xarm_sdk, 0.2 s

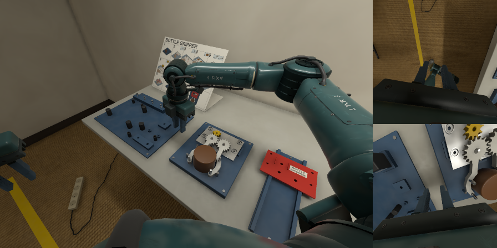R 499 -125 901, -1 -1 -100, -89 -46 1, 26. L 400 309 937, 0 0 -100, 36 -93 0, 32. Base. Head -18 42. Camera 109 -26 1277, 71 -23 -67, -31 -95 0
right.set_servo_cartesian([499.4, -124.9, 900.9, 179.5, -0.1, -62.5])
right.set_gripper_position(203)
left.set_servo_cartesian([399.5, 308.9, 937.5, -179.9, 0.0, 21.0])
left.set_gripper_position(250)
base.move(0.0, 0.0, 0.0)
head.move(-18.0, 42.0)

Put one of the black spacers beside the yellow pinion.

right.set_servo_cartesian([516.8, -67.6, 891.9, 180.3, -0.2, -58.5])
left.set_servo_cartesian([399.4, 308.9, 937.4, -180.0, 0.1, 21.0])
base.move(0.0, 0.1, 0.0)
head.move(-17.9, 42.0)
